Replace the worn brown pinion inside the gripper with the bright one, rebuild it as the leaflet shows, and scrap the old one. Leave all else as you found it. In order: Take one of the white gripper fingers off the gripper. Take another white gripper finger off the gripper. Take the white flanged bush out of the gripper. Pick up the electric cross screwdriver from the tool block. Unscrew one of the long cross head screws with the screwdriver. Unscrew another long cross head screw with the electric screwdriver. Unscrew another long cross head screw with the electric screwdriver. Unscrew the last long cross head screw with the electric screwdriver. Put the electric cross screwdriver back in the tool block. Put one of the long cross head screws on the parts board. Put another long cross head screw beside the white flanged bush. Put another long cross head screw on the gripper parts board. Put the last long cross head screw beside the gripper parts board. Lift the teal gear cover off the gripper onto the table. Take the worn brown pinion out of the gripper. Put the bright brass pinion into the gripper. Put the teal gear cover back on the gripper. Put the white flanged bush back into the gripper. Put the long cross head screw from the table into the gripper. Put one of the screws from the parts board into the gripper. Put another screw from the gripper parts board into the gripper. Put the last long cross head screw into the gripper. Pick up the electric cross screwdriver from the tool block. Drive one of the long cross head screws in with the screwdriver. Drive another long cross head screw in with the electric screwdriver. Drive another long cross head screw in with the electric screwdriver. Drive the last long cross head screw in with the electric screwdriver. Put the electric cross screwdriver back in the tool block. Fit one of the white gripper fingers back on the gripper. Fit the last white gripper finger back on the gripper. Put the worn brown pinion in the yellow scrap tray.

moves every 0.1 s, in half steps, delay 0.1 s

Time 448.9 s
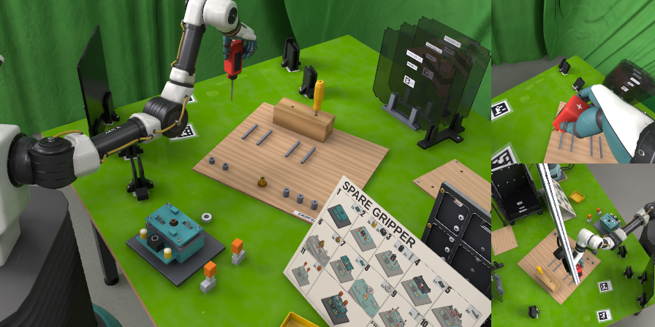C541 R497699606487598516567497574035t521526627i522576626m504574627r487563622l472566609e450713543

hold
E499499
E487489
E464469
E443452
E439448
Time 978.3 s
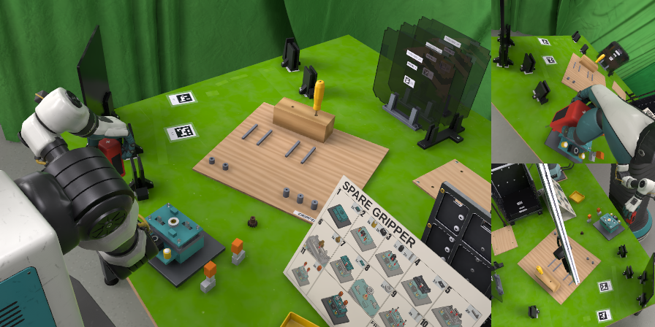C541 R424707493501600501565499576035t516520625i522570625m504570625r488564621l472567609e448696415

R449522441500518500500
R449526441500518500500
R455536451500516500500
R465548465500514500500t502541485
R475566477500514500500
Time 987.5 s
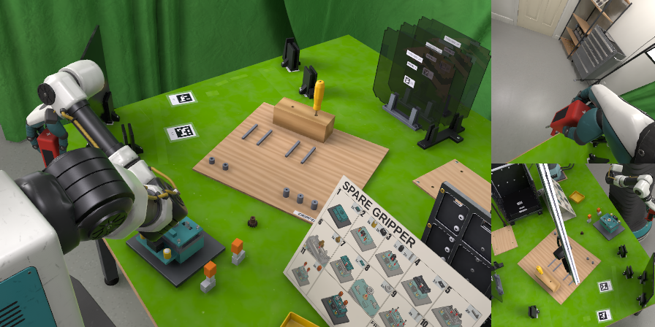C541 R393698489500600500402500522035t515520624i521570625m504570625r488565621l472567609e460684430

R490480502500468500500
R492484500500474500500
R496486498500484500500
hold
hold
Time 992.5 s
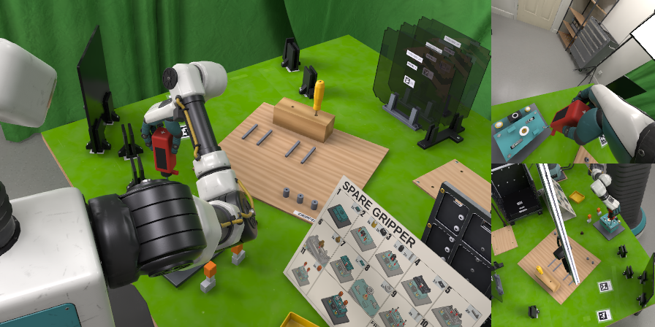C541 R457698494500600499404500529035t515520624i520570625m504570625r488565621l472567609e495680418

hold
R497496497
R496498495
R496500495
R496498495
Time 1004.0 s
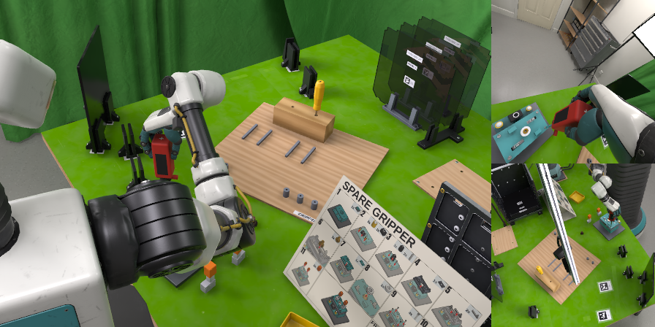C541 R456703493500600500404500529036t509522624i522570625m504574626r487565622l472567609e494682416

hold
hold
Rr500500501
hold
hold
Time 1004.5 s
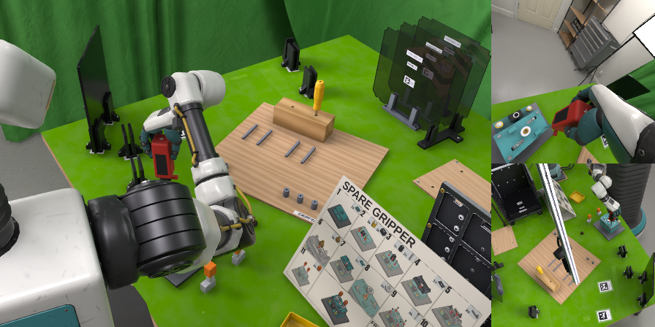C541 R456703493500600499404500529036t509521624i522570625m504574626r488565622l472567609e494682416

Rr500502500
hold
hold
Rt508540485r500500499
Rt512539485m500482494r500496499
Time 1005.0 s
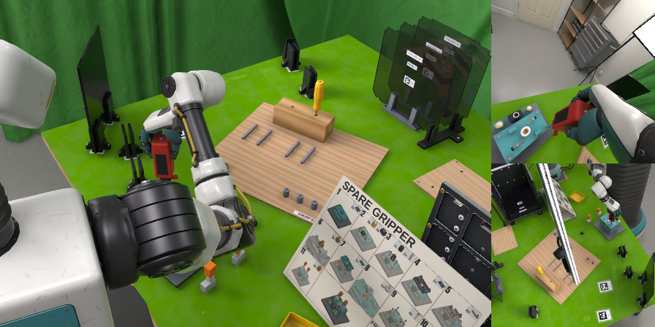C541 R456703493500600499404500529036t508522623i522570625m505575626r488566622l472567609e494682416

hold
hold
Rr500503501
hold
hold
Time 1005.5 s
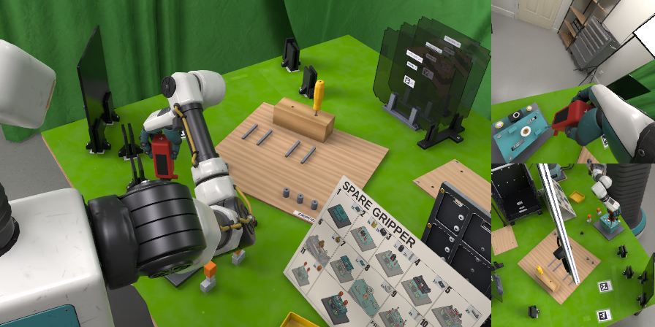C541 R456703493500600499404500529036t508522623i522570625m505575626r487564622l472567609e494682416

Rr500499500
hold
hold
Rr500501500
hold
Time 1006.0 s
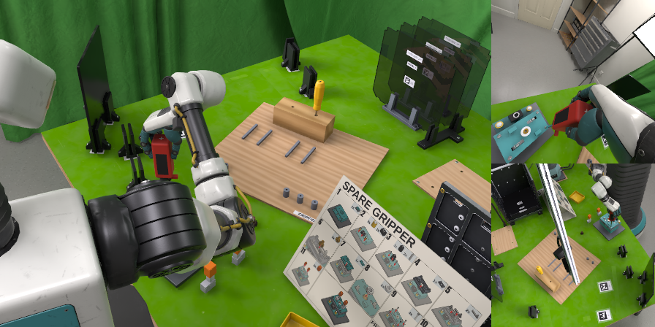C541 R456703493500600499404500529036t507522623i522570625m505575626r487565622l472567609e494682416

hold
Rm500484495r500497499
hold
hold
hold
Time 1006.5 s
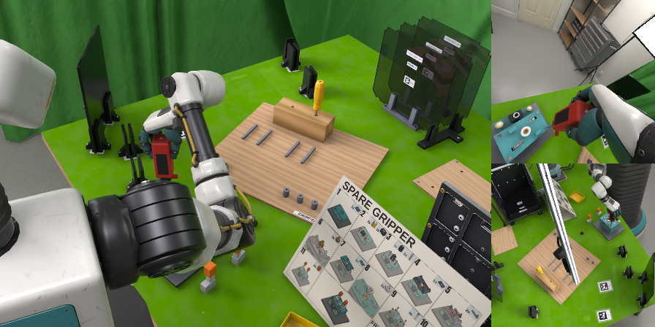C541 R456703493500600500404500529036t509522623i522570625m504575626r487564622l472567609e494682416

Rm500483494r500503501
hold
hold
Rr500499499
hold
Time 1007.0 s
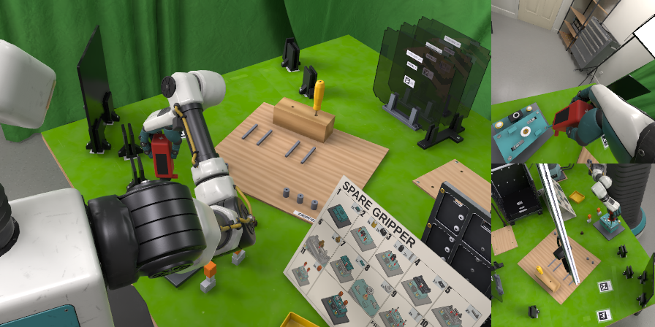C541 R456703493500600499404500529036t510522624i522571625m504574626r487565622l472567609e494682416

hold
Rt505539485m501484495r501497499
hold
Rt512539486m500481494r501496499
Rm500482494r500499500
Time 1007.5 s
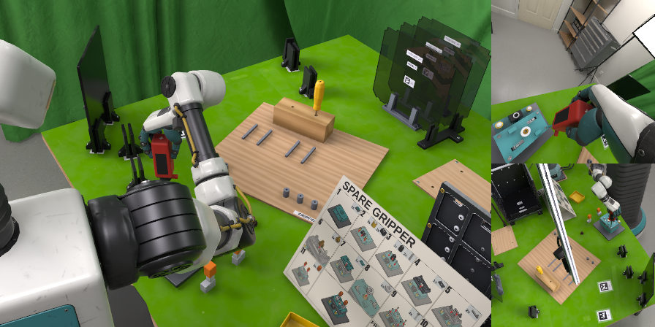C541 R456703493500600499404500529036t510521623i522570625m504574626r488563621l472567609e494682416

Rm501483494r500502501
hold
hold
Rt514539486r500499499
hold
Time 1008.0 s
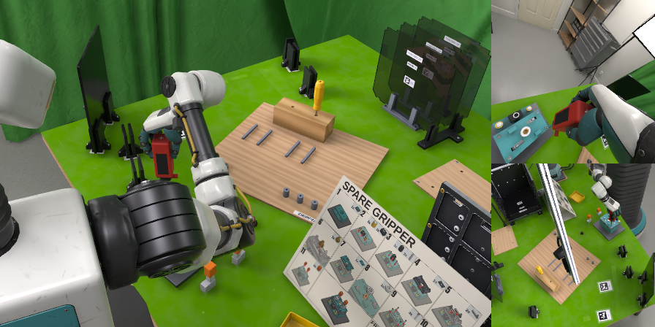C541 R456703493500600499404500529036t509521624i522570625m505574625r488564622l472567609e494682416

hold
Rt508540485r500499500
hold
hold
Rt510540485r500502501
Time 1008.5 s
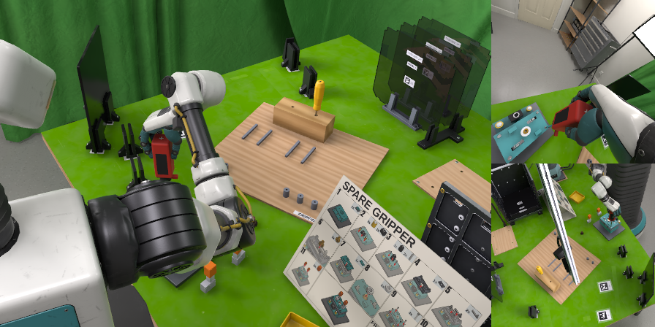C541 R456703493500600499404500529036t510521624i522570625m505574625r488563621l472567609e494682416

hold
hold
hold
hold
Rr500498499
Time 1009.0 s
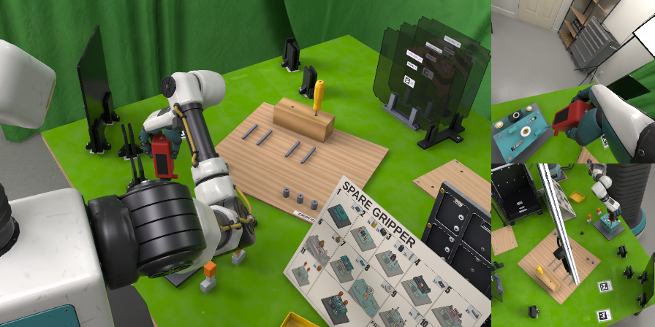C541 R456703493500600499404500529036t511521624i522570625m505574625r487564622l472567609e494682416

hold
hold
hold
hold
hold
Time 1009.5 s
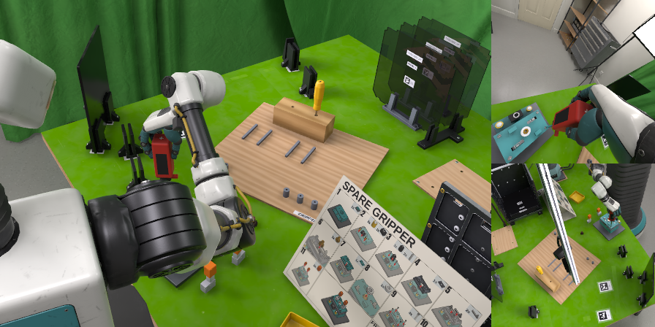C541 R456703493500600499404500529036t511521624i522570625m505574625r487563621l472567609e494682416

hold
hold
hold
hold
Rt511540486i498480494m499484496r500499500
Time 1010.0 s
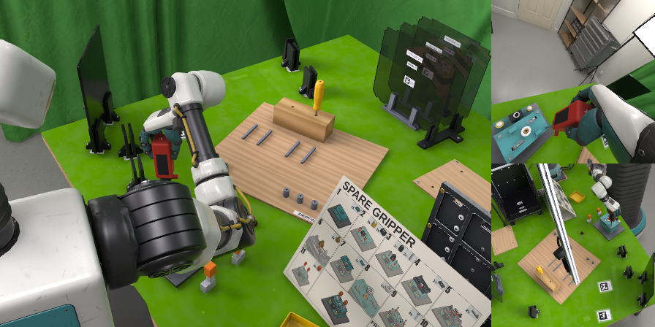C541 R456704493500600499404500529036t507521623i522569625m505575625r487563621l472567609e494682416

hold
Rt504540484i499478493m500486496
hold
hold
Rt514538487m499482495r501497499
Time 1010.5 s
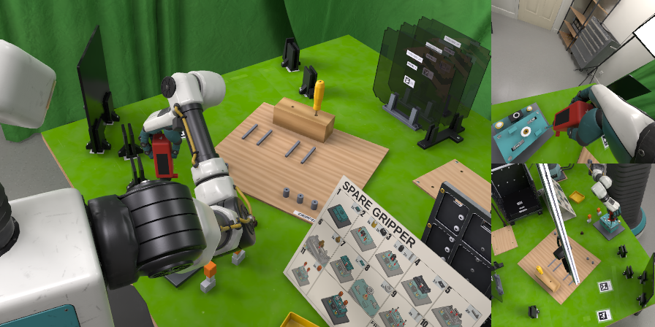C541 R456704493499600499404500529035t504522623i522569625m505576626r487564622l472567609e494682416

Rr501499499
hold
hold
Rt511538486r500496499
Rt517539487i498482495r501494498
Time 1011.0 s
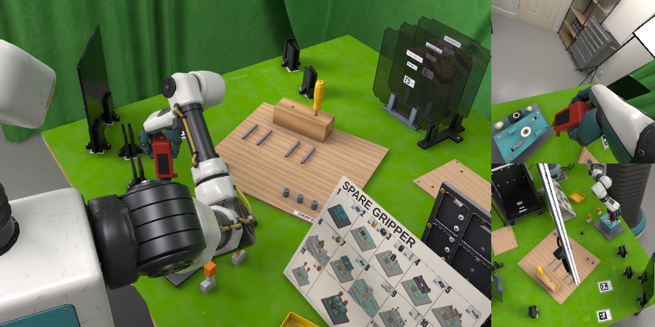C541 R456704493500600499404500529036t504522623i522569625m505576626r487564621l472567609e494682416

hold
Rt514540486i499481494m500483495r501498499
hold
hold
hold
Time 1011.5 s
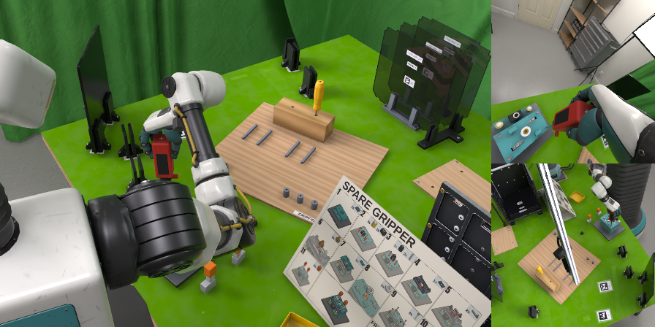C541 R456704493500600499404500529036t507521623i522569625m505575626r488563621l472567609e494682416

hold
Rr500496499
hold
Ri498479493r500499500
Rt508540485i498478493r500503501
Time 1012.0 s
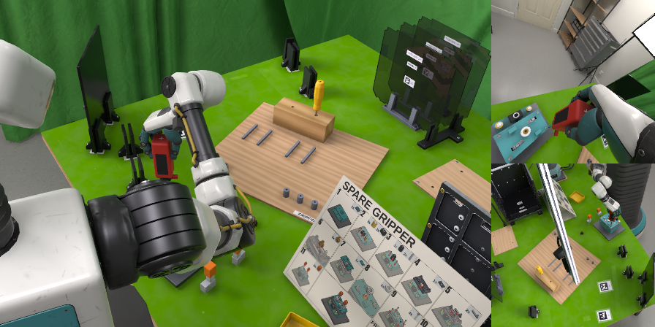C541 R456704493500600499404500529036t510521624i523570625m505574626r488561620l472567609e494682416

hold
hold
Rt515539486i498480494m499481494r500496499
hold
R499494498i498479493m500482494r500499500
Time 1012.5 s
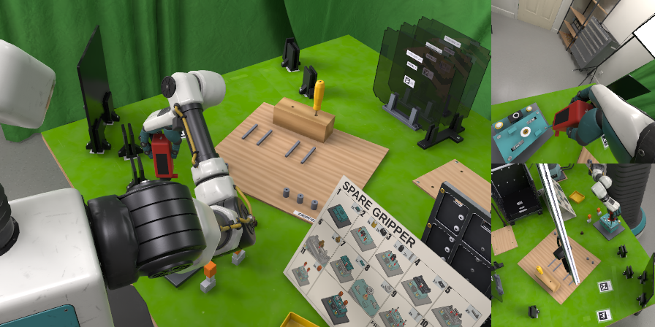C541 R456703493500600499404500529036t507522623i523570625m505575626r487563621l472567609e494682416

R498482499t508539485r500504501
R498472501
R498464501
R498456499r500497499
R498470494
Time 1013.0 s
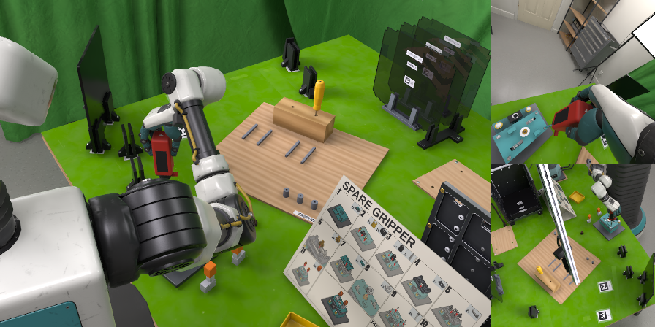C541 R456700493500600499404500529036t509522624i522570625m505575626r487564622l472567609e494681417

R499478498
Rm500483494r501500500
hold
hold
hold
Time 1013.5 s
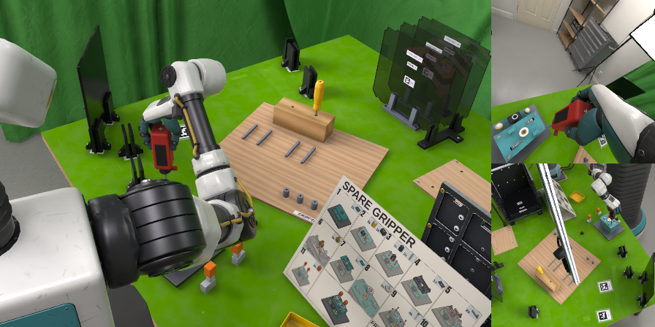C541 R456697493500600499404500530036t510521624i522570625m505575626r488562621l472567609e495680418

R501494483t506539485r500499500
R503496470
R510496457
R516496451500502500500r500501500
R519494446
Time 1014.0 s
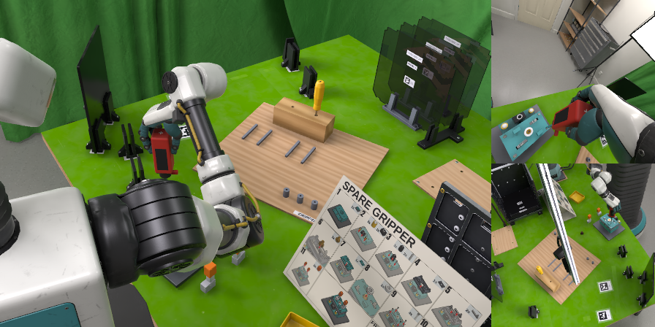C541 R457697489500600499404500529036t508522624i522570625m505575626r488562621l472567609e499682415

R520494442
R517496440i498478493r500498499
R515496441501500502500
R516496443
R517496445
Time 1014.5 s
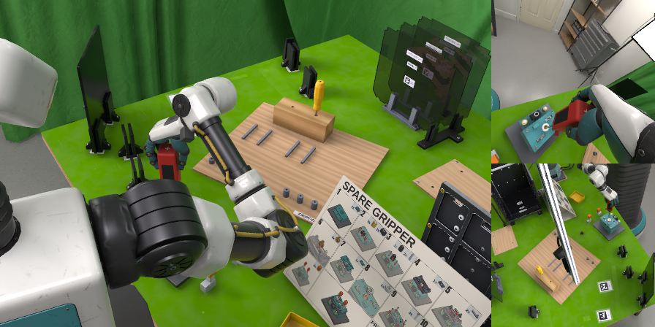C541 R463697475499600500405500530036t508522624i522570625m505575626r488563621l472567609e518679404

R515500447
R513504452
R505510469
R500514485
R496510499t506538486r500498500
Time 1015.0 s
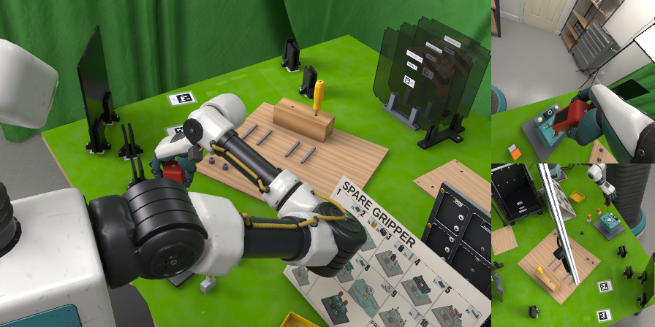C541 R467699463499600500405499530036t508522624i522570625m505575626r488562621l472567609e538665396

hold
hold
Rr500501500
hold
hold
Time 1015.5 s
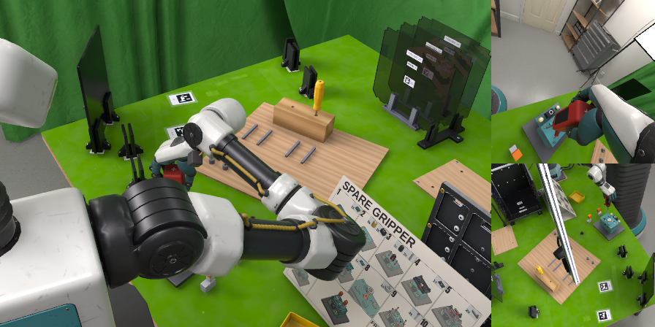C541 R466700463499600500405499530036t507522623i522570625m505575626r487563621l472567609e537667395

Rm500482494r501498500
hold
R496496501
Rr500501500
hold
R496496499
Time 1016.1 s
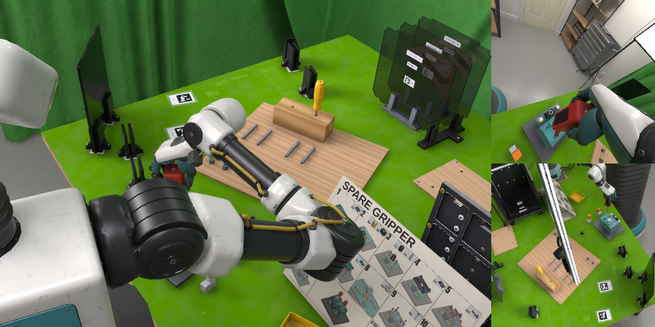C541 R466700463499600500405499530036t507522623i522570625m505575626r488563621l472567609e536667395

Rt508538486r500498499
hold
hold
hold
R495496497
R494496495
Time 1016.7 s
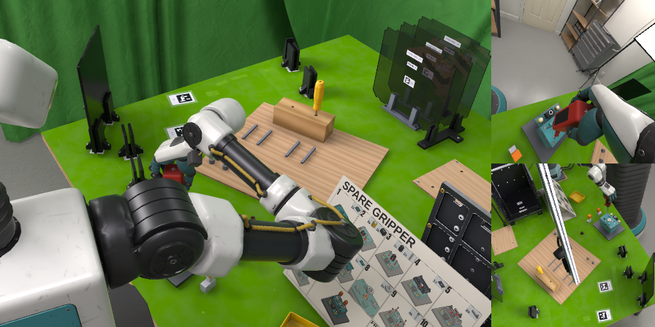C541 R466701463499600500405499530036t507522623i522570625m505575626r487563621l472567609e536668395

R493496496
R494498495
hold
hold
hold
